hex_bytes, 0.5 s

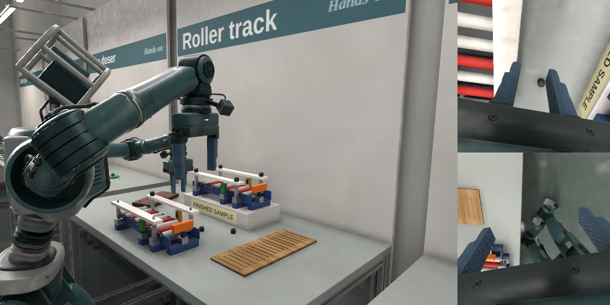R -68 128 704, 0 100 0, -48 0 -87, 110. L -197 317 1282, 0 100 0, 78 1 63, 34. Base. Camera 468, 0 13 99, 100 -1 0

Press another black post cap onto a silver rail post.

8008008008008008000003E09C5B31800800800B10800800800
